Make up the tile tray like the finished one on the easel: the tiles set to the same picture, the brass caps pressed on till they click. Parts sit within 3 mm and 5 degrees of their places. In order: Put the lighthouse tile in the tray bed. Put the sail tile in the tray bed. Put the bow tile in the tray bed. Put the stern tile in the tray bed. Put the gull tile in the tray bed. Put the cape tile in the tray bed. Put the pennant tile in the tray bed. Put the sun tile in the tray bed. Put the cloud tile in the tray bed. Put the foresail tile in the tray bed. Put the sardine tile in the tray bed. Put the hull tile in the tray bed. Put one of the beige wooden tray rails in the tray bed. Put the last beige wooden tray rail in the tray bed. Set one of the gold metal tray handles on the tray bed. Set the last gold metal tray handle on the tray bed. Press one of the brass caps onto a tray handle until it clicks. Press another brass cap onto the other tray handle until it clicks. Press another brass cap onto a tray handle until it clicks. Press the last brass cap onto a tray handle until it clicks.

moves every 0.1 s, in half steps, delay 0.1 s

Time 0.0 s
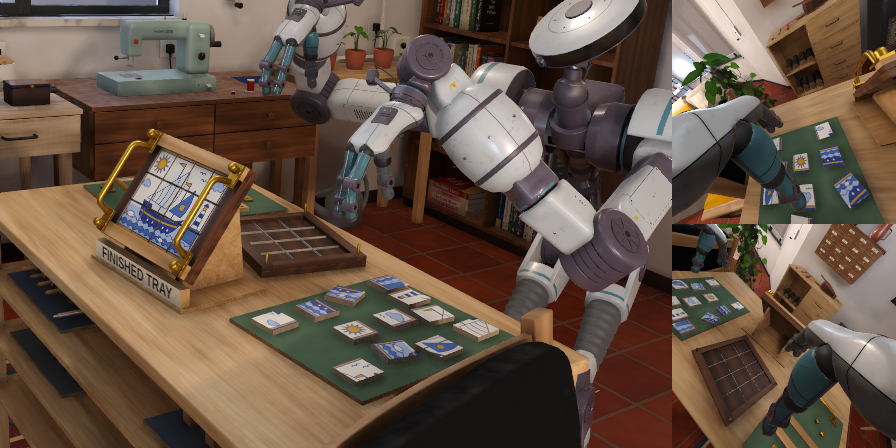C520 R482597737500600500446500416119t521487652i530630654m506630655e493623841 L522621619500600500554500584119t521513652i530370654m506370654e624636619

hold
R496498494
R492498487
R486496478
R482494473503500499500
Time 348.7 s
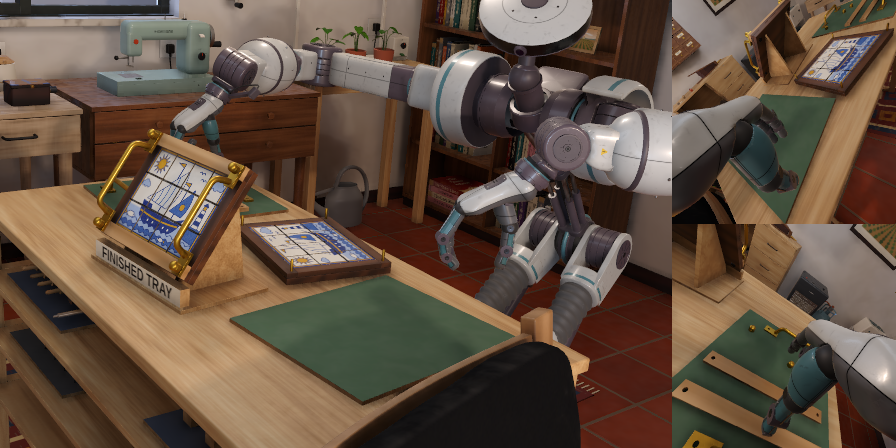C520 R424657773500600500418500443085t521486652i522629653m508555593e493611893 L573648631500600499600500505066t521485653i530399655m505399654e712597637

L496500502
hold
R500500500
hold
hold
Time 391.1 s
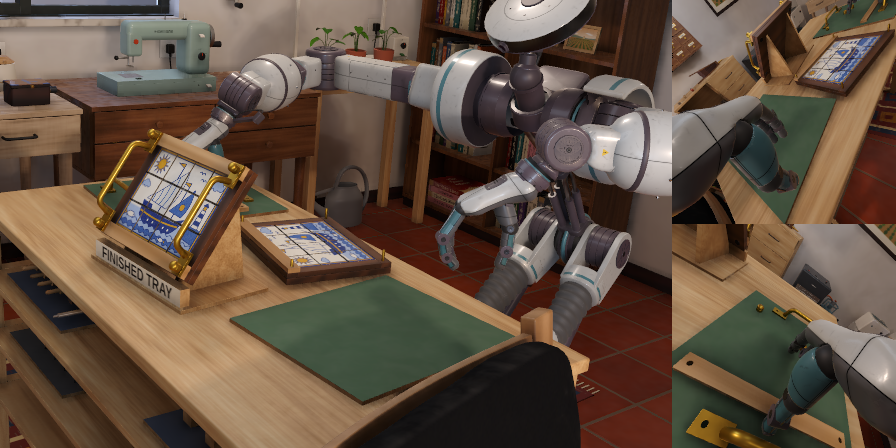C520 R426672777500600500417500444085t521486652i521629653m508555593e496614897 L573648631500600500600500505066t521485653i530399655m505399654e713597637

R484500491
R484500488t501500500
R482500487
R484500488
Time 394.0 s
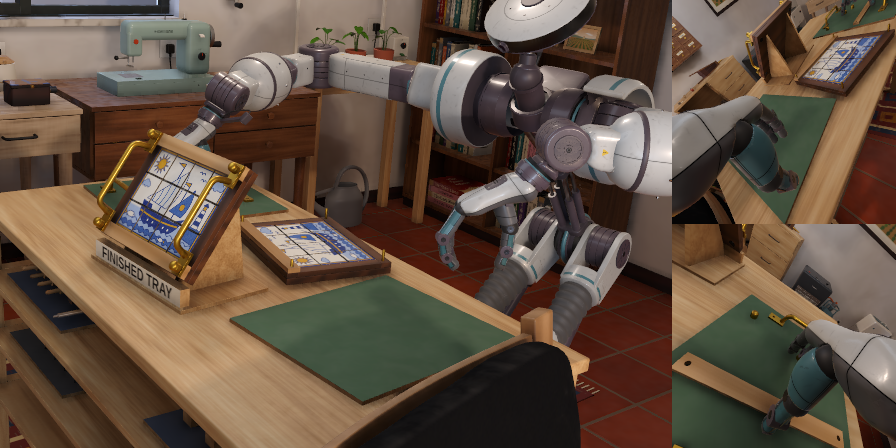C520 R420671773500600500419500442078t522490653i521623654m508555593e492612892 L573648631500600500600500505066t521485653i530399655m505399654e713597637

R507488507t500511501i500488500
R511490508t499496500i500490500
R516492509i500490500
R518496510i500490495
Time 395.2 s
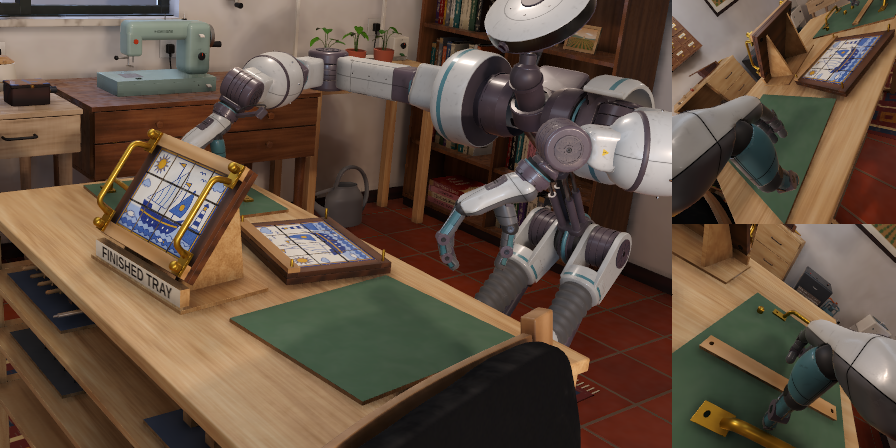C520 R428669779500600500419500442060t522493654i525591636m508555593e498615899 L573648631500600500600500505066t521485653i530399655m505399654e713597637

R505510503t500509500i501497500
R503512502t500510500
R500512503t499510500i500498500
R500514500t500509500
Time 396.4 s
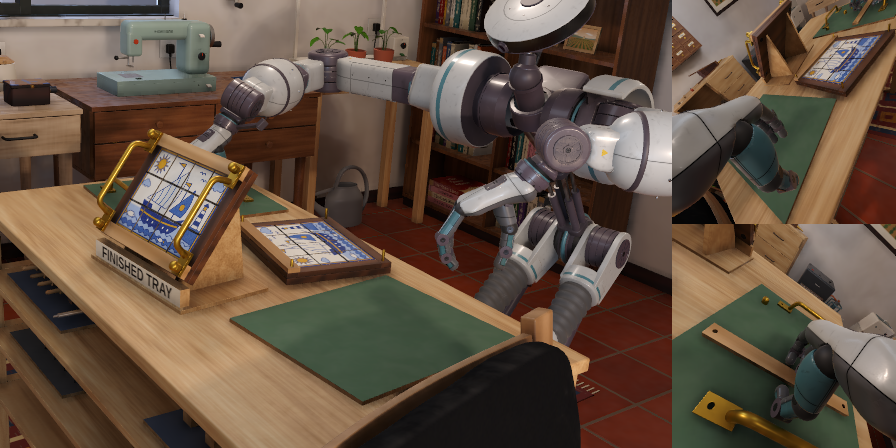C520 R429676779500600500419500442024t523526636i525587635m508555593e499615899 L573648631500600500600500505066t521485653i530399655m505399654e713597637

Ri500498499
Rt500498500m500500496
Rm500500496
Rm500500496
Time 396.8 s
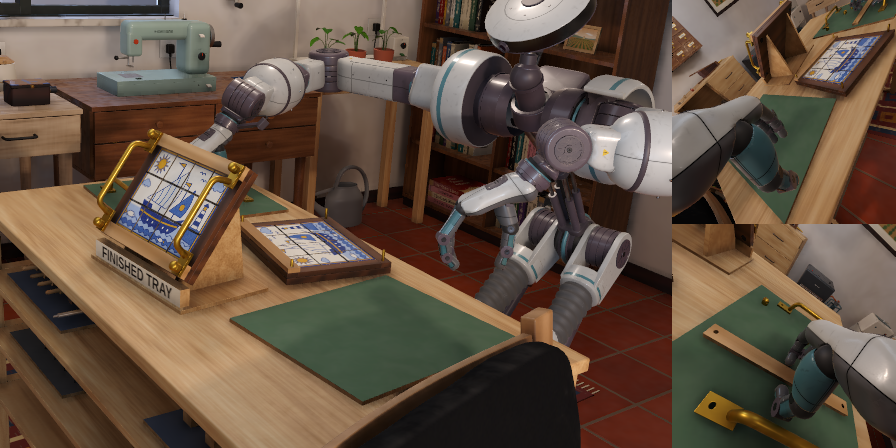C520 R429676779500600500419500442023t523526637i526584634m508554587e499615900 L573648631500600500600500505066t521485653i530399655m505399654e713597637

Rt501502497i500503501m500500506
Rt501502496
Rt501503496
hold
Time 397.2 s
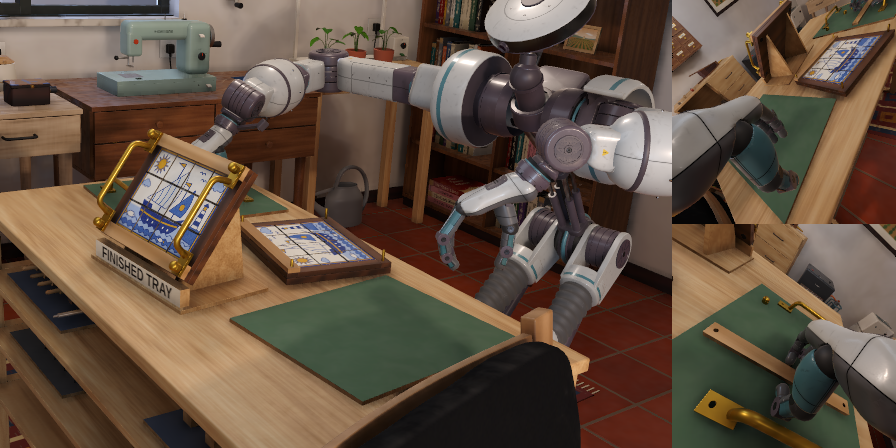C520 R429677780500600500419500442021t524529633i526586635m508554592e499616900 L573648631500600500600500505066t521485653i530399655m505399654e713597637

Ri499501501
R498502499t500499501i499502501
R496504499t500499501
R496506499
R496506499
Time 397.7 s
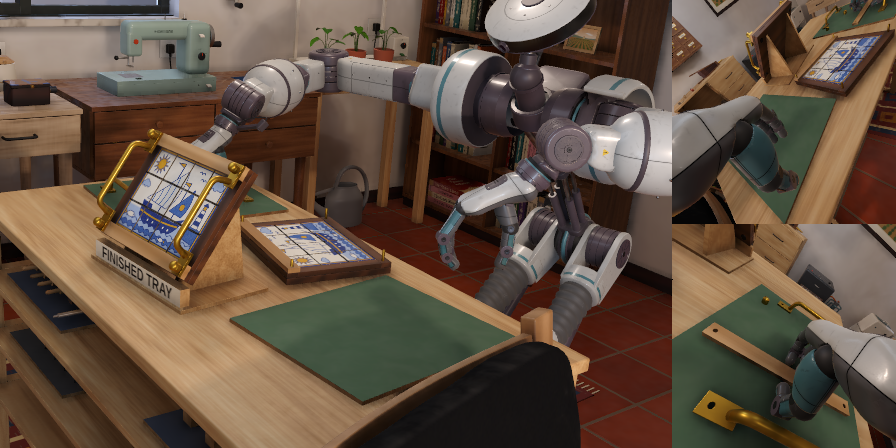C520 R429677780500600500419500442021t524529633i525586635m508554593e499616900 L573648631500600500600500505066t521485653i530399655m505399654e713597637

R497506498i499503501
hold
Ri499504502
Ri499505502
Rt500501500i499502502
Rt500505500i500497501
R498506499
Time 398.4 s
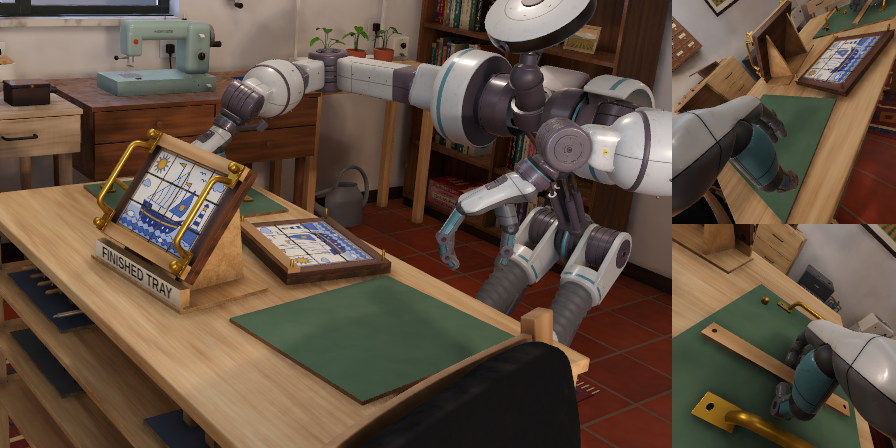C520 R428677779500600500419500442020t524529633i525585634m508554593e498615899 L573648631500600500600500505066t521485653i530399655m505399654e713597637

R498508499t500504500i500496501
Rt500503500i500496501
Ri500496501
Rt500503500
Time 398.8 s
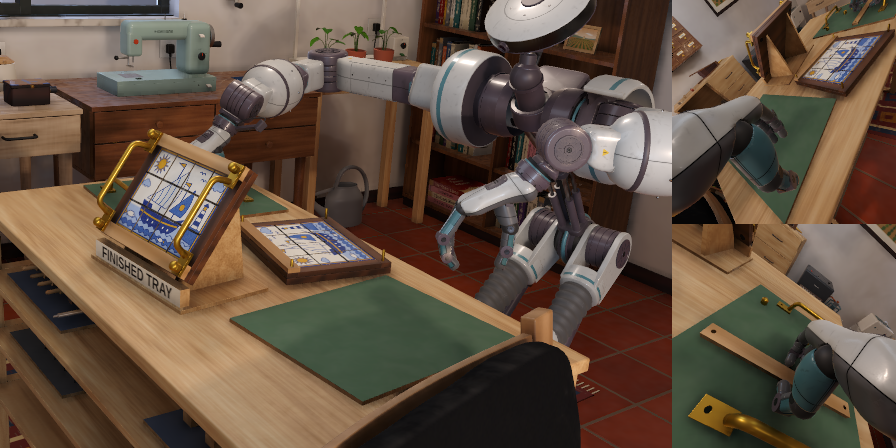C520 R428677779500600500419499442014t524534633i526583635m508554593e498615899 L573648631500600500600500505066t521485653i530399655m505399654e713597637

Rt500503500i501495501
hold
Rt500498500
Rt500499499i500499499
Rt500502499i500497499m500500497
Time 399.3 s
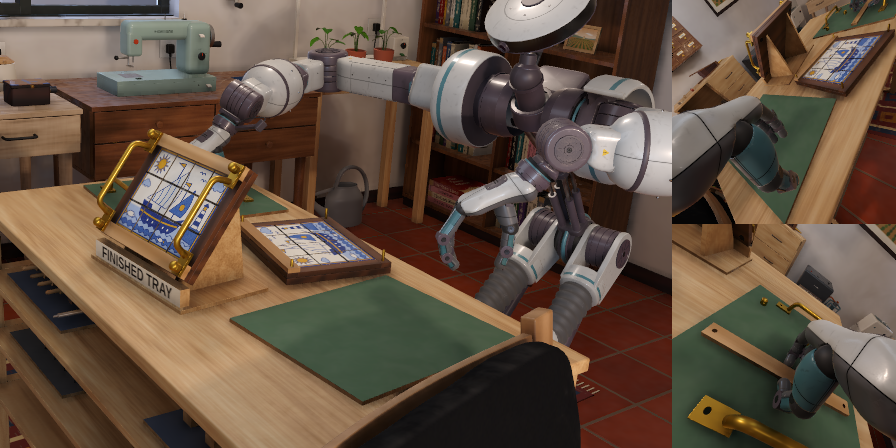C520 R428677779499600499419499442012t524535633i526581635m508554593e498615899 L573648631500600500600500505066t521485653i530399655m505399654e713597637

R503508502i500497499m500499496
Rm500500496
Rm500500496
Rm500500496
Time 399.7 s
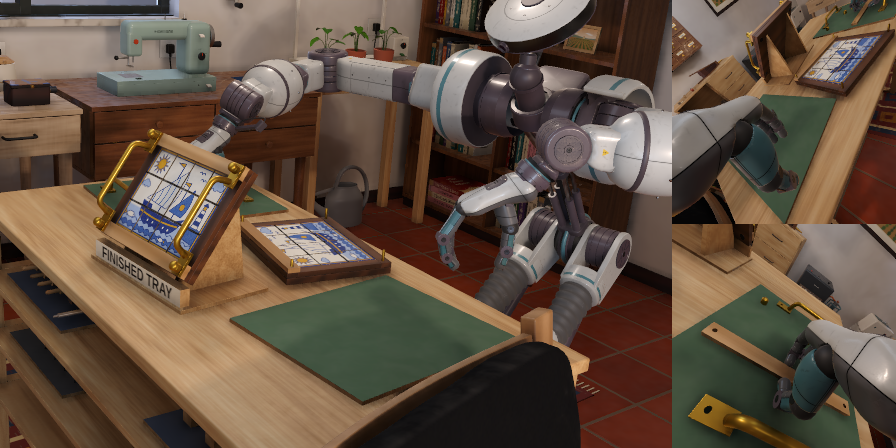C520 R428677779500600500419499442010t524537633i526581634m508554588e498615899 L573648631500600500600500505066t521485653i530399655m505399654e713597637

R502506501m500500496
Rt500501499m500500496
R502504501
Rm500501497
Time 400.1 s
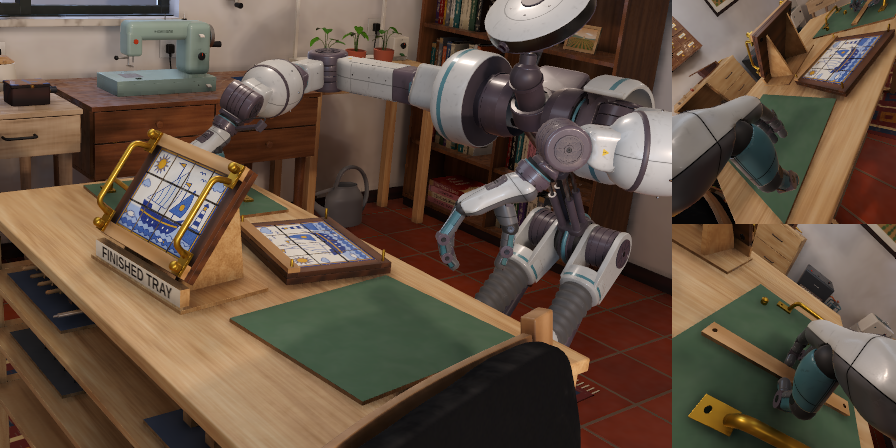C520 R428677779500600500419500442010t524537633i526581634m508554584e498615899 L573648631500600500600500505066t521485653i530399655m505399654e713597637

Ri500497500
R502502501
hold
R502500501t500502500
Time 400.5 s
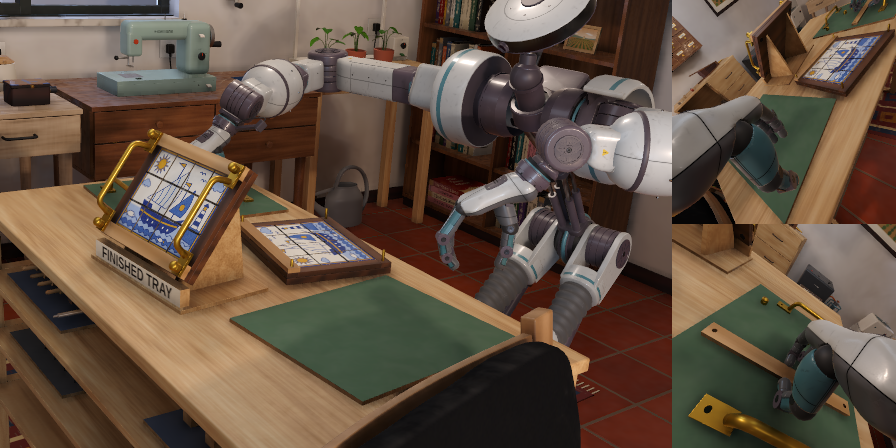C520 R428677779500600500419500442011t524537633i526580635m508555581e498615899 L573648631500600500600500505066t521485653i530399655m505399654e713597637

Ri500497499
R500498500
R500494500t500503499
R500492500i500497499
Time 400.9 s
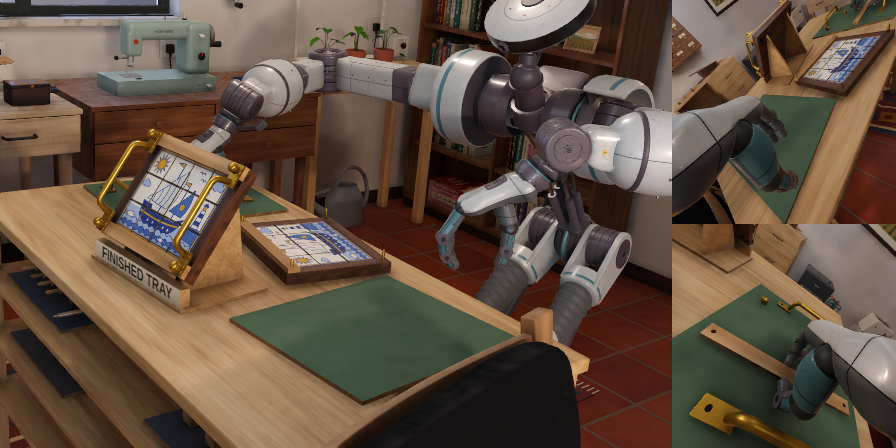C520 R428677779500600500419500442010t524536633i526579635m508555581e498615899 L573648631500600500600500505066t521485653i530399655m505399654e713597637

R500490500
R498490499
R498492499
hold
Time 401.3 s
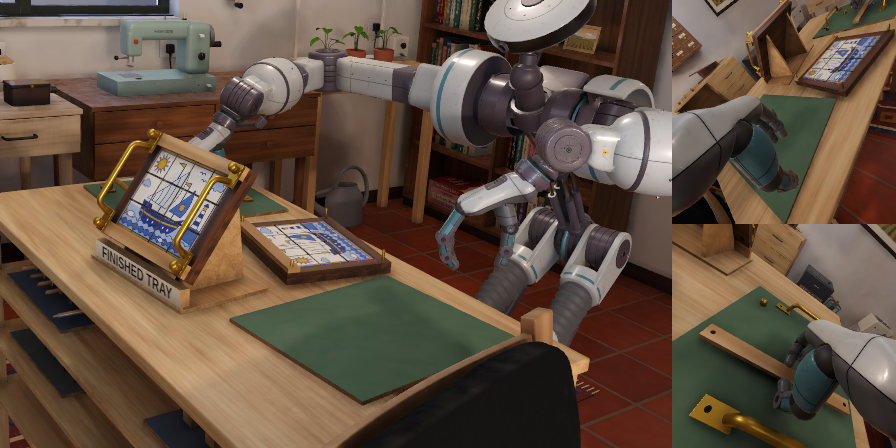C520 R428675779500600500419500442010t524537633i526579635m508555581e498615899 L573648631500600500600500505066t521485653i530399655m505399654e713597637

hold
hold
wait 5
R503496500
R503492500
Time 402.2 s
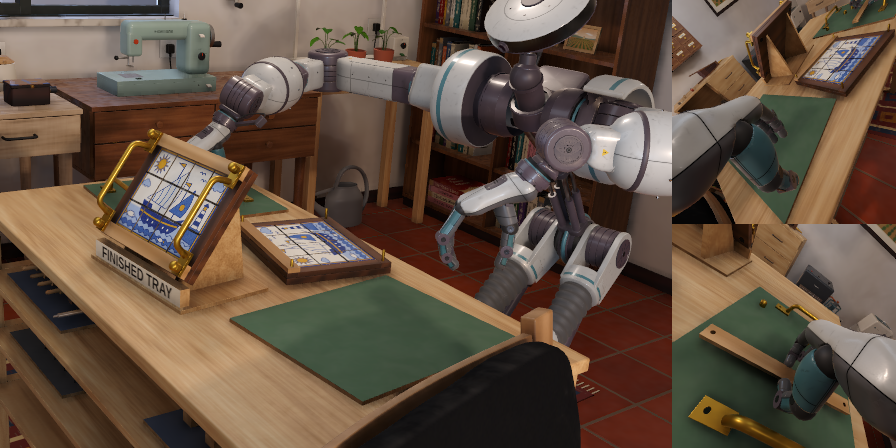C520 R428674779500600500419500442010t524537633i526579635m508555581e498615899 L573648631500600500600500505066t521485653i530399655m505399654e713597637

R500486500
R499482502
R499478502
R500474503
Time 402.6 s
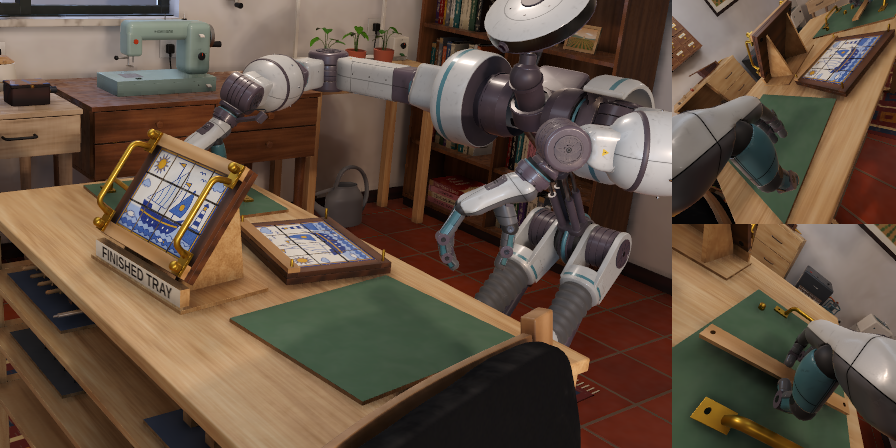C520 R428671779500600500419500442010t524537633i526579635m508555581e498615899 L573648631500600500600500505066t521485653i530399655m505399654e713597637

R500468500
R500464500
R504466498
R508472496
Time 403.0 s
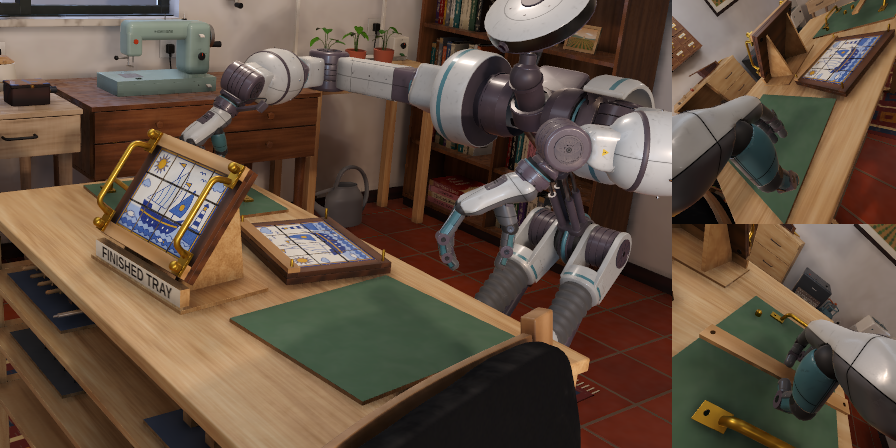C520 R428664779500600500419500442010t524537633i526579635m508555581e498615899 L573648631500600500600500505066t521485653i530399655m505399654e713597637

R514480490
R518486485
R524494480500502500500
R529500476
